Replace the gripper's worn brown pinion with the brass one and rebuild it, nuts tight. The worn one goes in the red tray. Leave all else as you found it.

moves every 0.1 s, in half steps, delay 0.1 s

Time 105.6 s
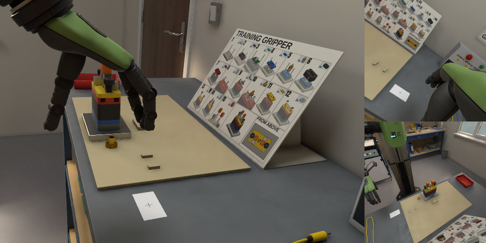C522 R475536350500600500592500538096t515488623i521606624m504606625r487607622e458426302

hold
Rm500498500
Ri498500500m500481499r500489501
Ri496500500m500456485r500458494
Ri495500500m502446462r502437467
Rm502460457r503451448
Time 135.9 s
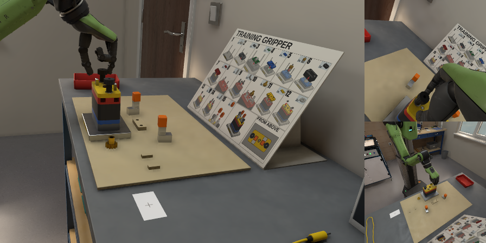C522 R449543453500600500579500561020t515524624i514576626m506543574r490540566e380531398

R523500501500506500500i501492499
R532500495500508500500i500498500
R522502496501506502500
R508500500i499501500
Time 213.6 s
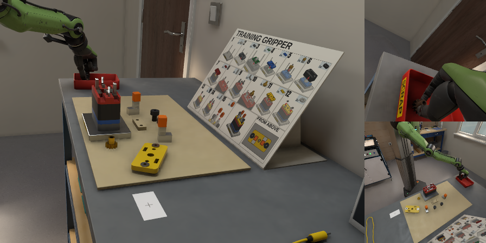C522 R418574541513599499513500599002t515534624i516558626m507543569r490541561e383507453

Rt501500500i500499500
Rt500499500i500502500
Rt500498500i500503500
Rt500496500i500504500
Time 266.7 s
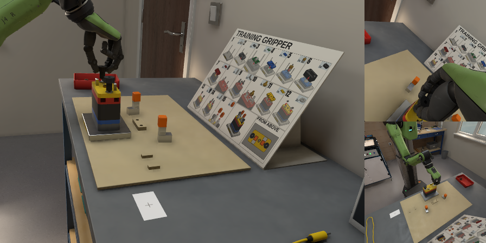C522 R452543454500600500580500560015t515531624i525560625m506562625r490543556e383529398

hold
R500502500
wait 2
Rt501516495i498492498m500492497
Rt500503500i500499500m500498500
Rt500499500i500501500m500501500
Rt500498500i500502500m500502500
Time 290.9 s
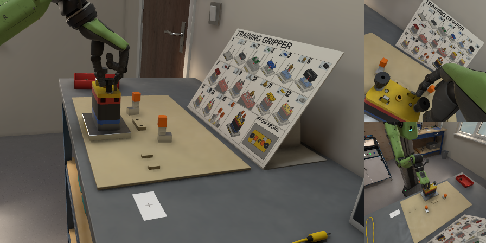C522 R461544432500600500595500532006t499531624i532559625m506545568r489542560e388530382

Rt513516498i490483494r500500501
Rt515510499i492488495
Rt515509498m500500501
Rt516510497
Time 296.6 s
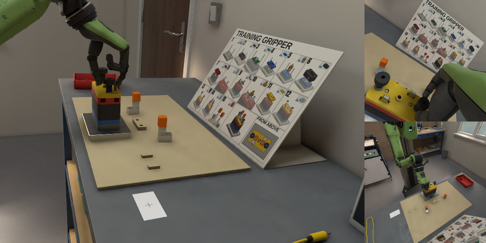C522 R461544432500600500595500532017t516524624i516567625m506545569r489542562e388530382

Rt500501500i499501500m500500502r500499501
Rt500502500i499502500m500499504r501498504
Rm500499504
Rt499500500i500502500m500499503r500499503
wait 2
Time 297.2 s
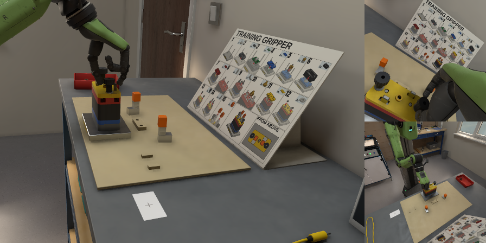C522 R461544432500600500595500532017t515524624i515570625m506543574r490540566e388530382

hold
R498492501
R499470504
R493458519500494500500
R481470548500480500500
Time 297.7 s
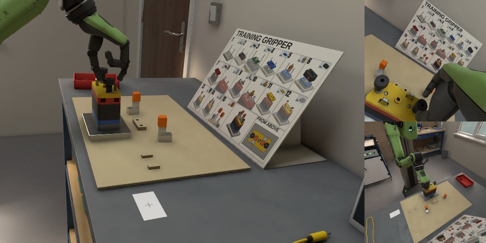C522 R461539434500600500594500534017t515524624i515570625m506543574r490540566e390529384

R472486573500468500500
R467492585500464500500
R469498576500468500500
R477514555500478500500
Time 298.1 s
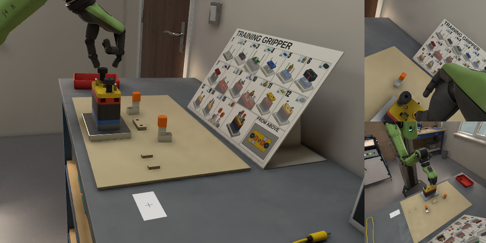C522 R455537450500600500583500555017t515524624i515570625m506543574r490540566e387528397

R486526531500488500500
R494532514
R497526505
R498514501500500500500
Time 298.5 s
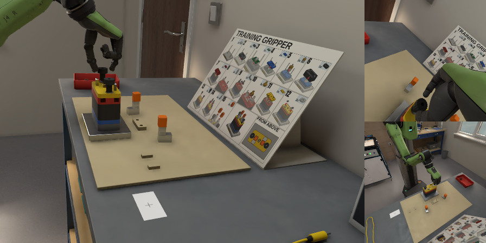C522 R453543454500600500580500560017t515524624i515570625m506543574r490540566e384528398

hold
hold
R524500497500508500500
R544500495500512500500
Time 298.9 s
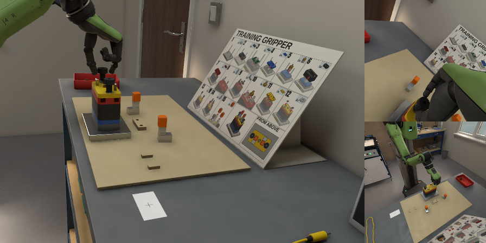C522 R454544453500600500581500558018t515523624i515570625m506543574r490540566e385528398

R523498506500502500500
R487500519502492499500
R474500533502486499500t503505500
R476498539500486500500t507505500
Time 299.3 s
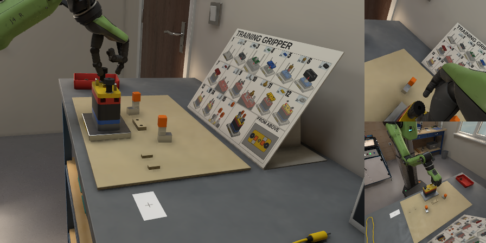C522 R455544456500600500580500561024t508518624i515570625m506543574r490540566e385527400

R462498512500490500500t510509500
R449500476t508512499
R474502462500506500500t502504499
R512498465500512500500t498499500
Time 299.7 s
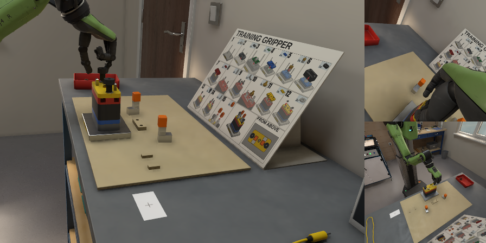C522 R448544454500600500578500563015t518527624i516571625m506543574r490540566e380530398

R525500465500516500500t497497500i499499500
R524502463500516500500
R539500490500510500500i499493499
R551498524
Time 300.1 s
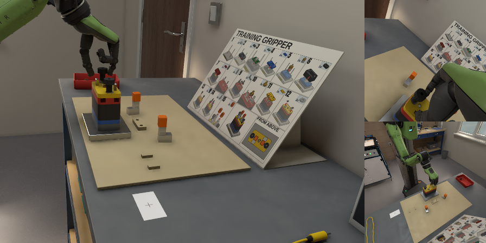C522 R454544449500600500584500555018t515524624i515570625m506543574r490540566e384530395

R524498539500494500500i500499500
R486502536500488500500
R475500535500484500500
R476500537500486500500t508503501
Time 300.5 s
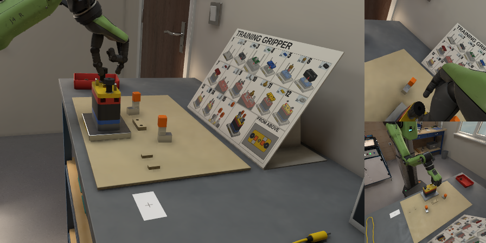C522 R455543456500600500579500561023t507518624i515570625m506543574r490540566e385527400

R462500512502490499500t511507501
R449500478t509510500
R476502461500506500500t503505500
R512500463500514500500t498500500
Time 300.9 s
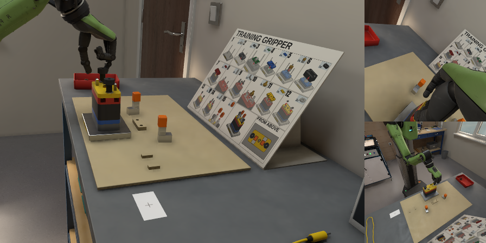C522 R448543454501600500578499563017t518525625i515570626m506543574r490540566e379530398

R524500463501516502500
R522502462498516501500
R539502490498510501500i500493499
R552500526500502500500
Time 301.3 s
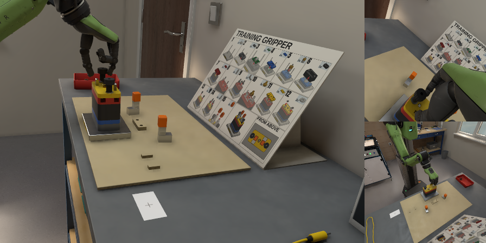C522 R454544449500600500584500555018t516524625i515570625m506543574r490540566e384530395

R525498541500494500500i500499500
R488500535500488500500i500501500
R475498535500486500500
R476498537500486500500t508503500
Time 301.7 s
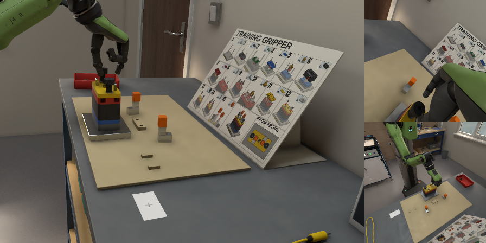C522 R455544456500600500579501561024t508518625i515570625m506543574r490540566e385527400

R461500510502490499500t510508499
R449500478t508510498
R476502461500506500500t502504499
R512498465500512500500t498500500
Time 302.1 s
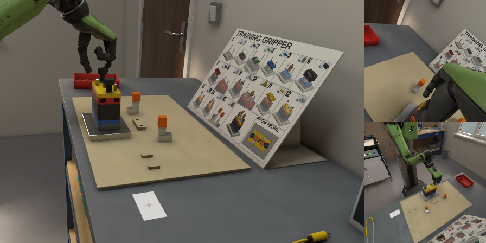C522 R448543454500600500578500563016t518526624i515571625m506543574r490540566e380530398

R525500465500516500500t497498501
R524502463498516501500i499495499
R539502490499510502500i499493499
R552500526
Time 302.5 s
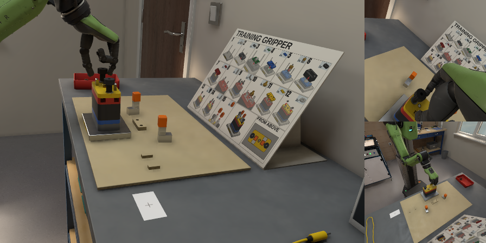C522 R454544449500600500584500555018t515524625i515570625m506543574r490540566e384529395

R525498541500494500500i500499500
R485500534499488498500
R475498535501484498500
R477498536502486499500t507504500
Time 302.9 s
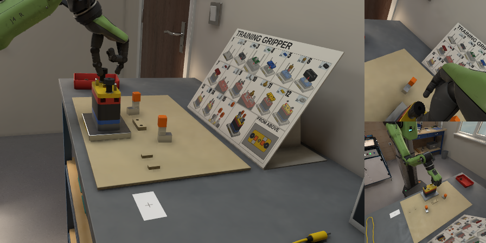C522 R455544456500600500579500561024t508517625i515569625m506543574r490540566e385527400

R461498510502492499500t509508499
R449500478t508511499
R474502464500504500500t502505499
R512500465500512500500t499500500
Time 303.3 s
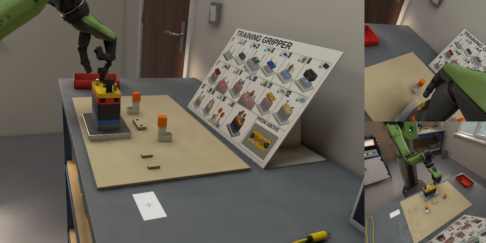C522 R448543454501600500578499563016t518526624i515570625m506543574r490540566e379530398

R524500463500516500500t498498500
R524502461499516502500t498498500
R538502488499510502500i500493499
R554500526
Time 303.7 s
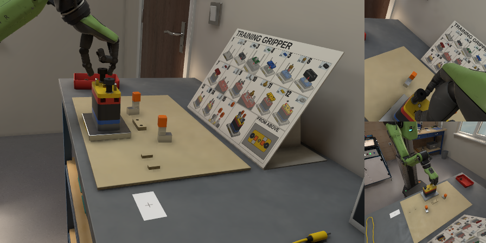C522 R454544449500600500584500555018t515524624i515570625m506543574r490540566e384530395

R525498541500494500500i500499500
R486500536500488500500i500501500
R475500535502484499500
R476498537502486499500t508503501
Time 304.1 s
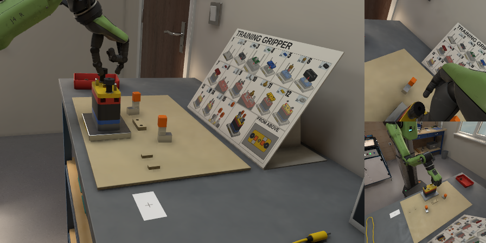C522 R455544456500600500579500561024t507518624i515570625m506543574r490540566e385527400

R461500510502490499500t510507500
R449502478t509510500
R476502461500506500500t502504500
R512498465500512500500t499500500
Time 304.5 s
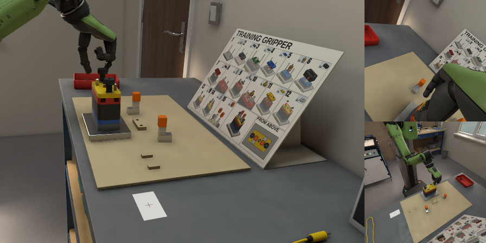C522 R448544454500600500578500563017t518525624i515570625m506543574r490540566e379530398

R524498463500516500500t497499500
R522502462498516501500i499495500
R539502490499510502500i499493500
R552500526
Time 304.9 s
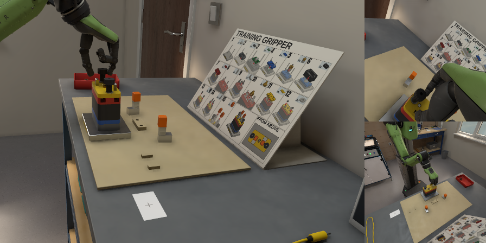C522 R454544449500600500584500555018t515524624i515570626m506543574r490540566e384529395

R525498541500494500500i500499500
R486500536499486498500
R475498535501484498500i500501500
R481500535502488499500t508503500
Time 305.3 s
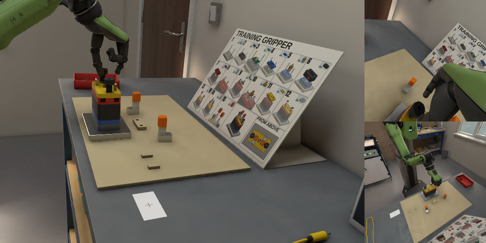C522 R455543456500600500579500561024t508518624i515569626m506543574r490540566e385527400

R488500510502498499500t510507500
R492500480500506500500t508511499
R495500470500508500500t504510499
R498500480t502507499
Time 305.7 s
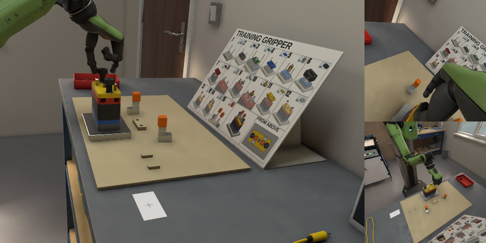C522 R453544455500600500580500560017t518525624i515570626m506543574r490540566e383529399

Rt500504499
Rt499502500
Rt498500500
R500500500t498499500
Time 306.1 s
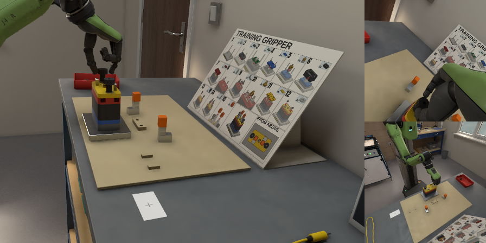C522 R453544454500600500580500560014t518527624i515570626m506543574r490540566e383529398

Rt498499500
Rt497499500
R496500501t498498500
R474500504500494500500t499498500
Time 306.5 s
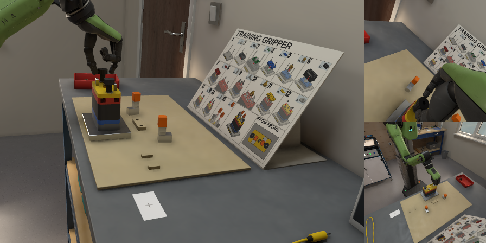C522 R453543454500600500580500560016t515526624i515570626m506543574r490540566e383529398

R457500503500490500500
R481500493500498500500
R516500483500510500500
R526500467498516501500i500495499
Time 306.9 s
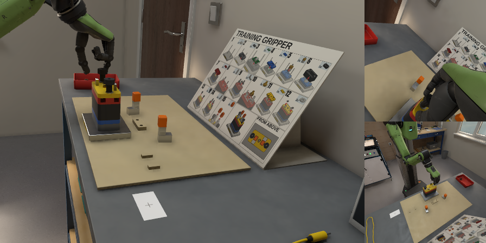C522 R449543453500600501580499560019t515524624i515574626m506543574r490540566e380530397

R523502460498516501500
R536502489i500492498
R552498526500502500500
R527496540500494500500i500499500
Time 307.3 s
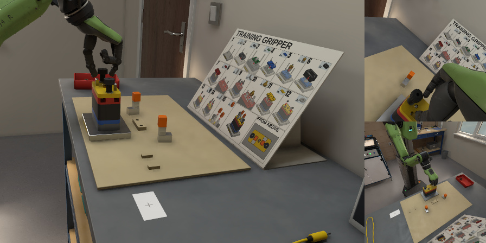C522 R457543451500600500584500555016t515524624i515568625m506543574r490540566e386528397

R488500535500488500500i500502501
R474500533502486499500
R475500535502486499500t508503501
R461500510500490500500t511507501
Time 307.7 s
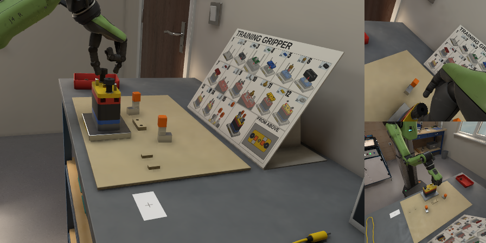C522 R454543457500600500578500563025t510517625i515570626m506543574r490540566e384527401

R449500478t509510500
R476502463500506500500t502504500
R512500465502514499500t498500500
R524500463500516500500
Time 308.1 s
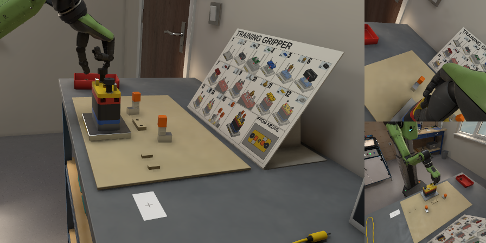C522 R449543453500600501580499561018t517525625i516574626m506543574r490540566e380530397

R524502461498516501500i499495499
R539502490i499492499
R552498526i500495499
R527498540500494500500i500499500
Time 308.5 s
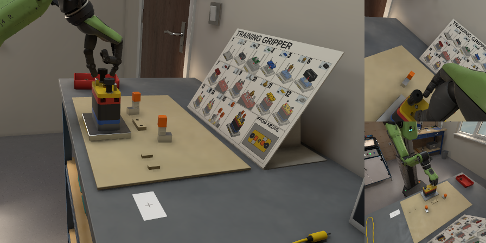C522 R457543451500600500584500555017t516524625i515569625m506543574r490540566e386528397

R487500533500488500500i500501500
R475500535502486499500t502501499
R476500537502486499500t508502499
R461500510502490499500t510507499
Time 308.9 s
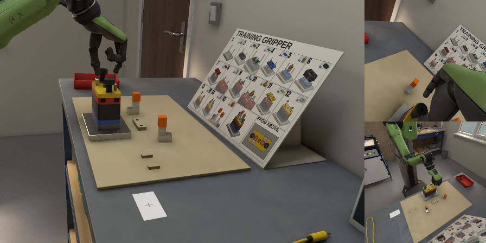C522 R454543457500600500578500563025t510516625i515570625m506543574r490540566e385527401

R449500478t508510499
R474502462500506500500t502505500
R512498465500512500500t498500500
R524500463500516500500
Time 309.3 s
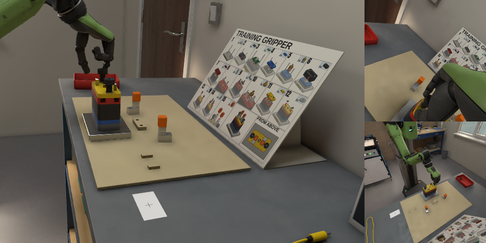C522 R449543453501600501579499561019t517525624i516574626m506543574r490540566e380530397

R524502461498516501500i499495499
R538502488499510502500i500493499
R552498526
R525498541500494500500i500499500
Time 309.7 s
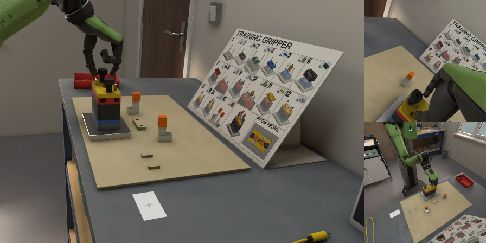C522 R457543451499600500584500555017t515524624i515569625m506543574r490540566e386528397

R488500535499488498500
R475500535501484498500i500501500
R476500537502486499500t508503501
R461500510500492500500t510507501
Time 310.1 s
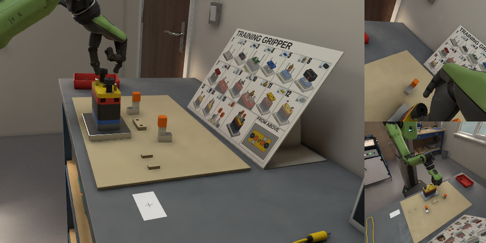C522 R454543457500600500578500563025t510516624i515570625m506543574r490540566e384527401

R449502478t508510500
R474502462500506500500t502505499
R512498465500512500500t499500499
R524500463500516500500t498499500
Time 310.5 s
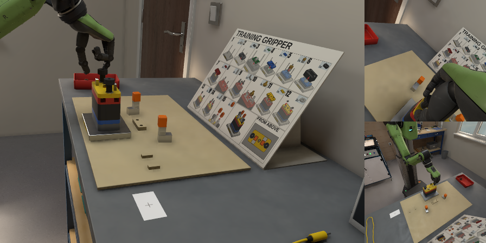C522 R449543453500600500579499561018t517526624i516575626m506543574r490540566e381530397

R524502461498516501500i499494500
R539502490500510500500t499499500
R552498526i500495499
R525498541500494500500i500499500
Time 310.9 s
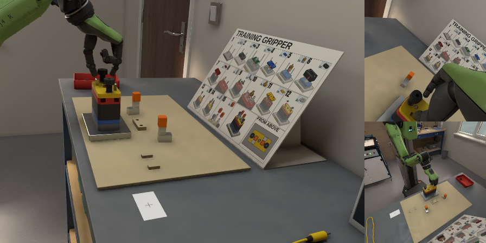C522 R457543451500600500584500555017t516524624i515569625m506543574r490540566e386528396

R488500535500488500500i500501500
R475500535500486500500
R475500535500486500500t507504501
R461500510500490500500t510508501
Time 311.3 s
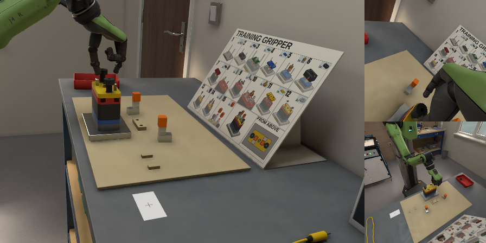C522 R454543457500600500578500563025t511516625i515570626m506543574r490540566e385527401

R449500478t508510500
R474502464500506500500t502504499
R512500465500514500500t499500500
R524500463500516500500t498498500
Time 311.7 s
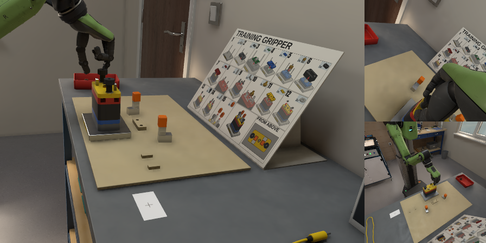C522 R449543453500600500580500561019t517525624i516574626m506543574r490540566e381530397

R524502461500516500500t498498500i499495499
R539502490500510500500i500493499
R552498526t499500500
R525498541500494500500i500499500
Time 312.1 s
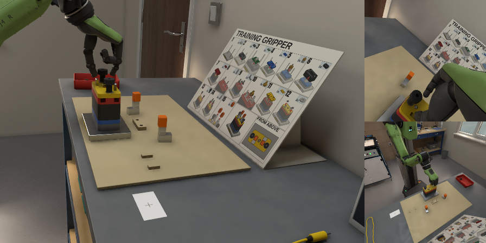C522 R457543451500600500584500555018t515523624i515569625m506543574r490540566e386528397

R486500536500488500500
R474500533500484500500i500501500
R475500535500486500500t509503500
R461500510500490500500t510507500
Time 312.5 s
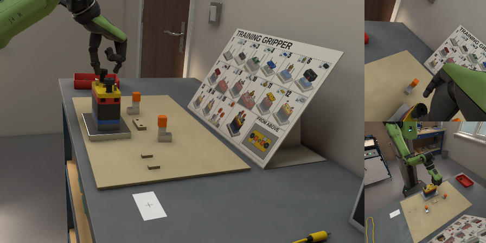C522 R454543457500600500578500563025t510517625i515570625m506543574r490540566e385527401

R449500478t509510499
R476502463500506500500t502504499
R512500465502514499500t499500500
R524500463500516500500t497498500
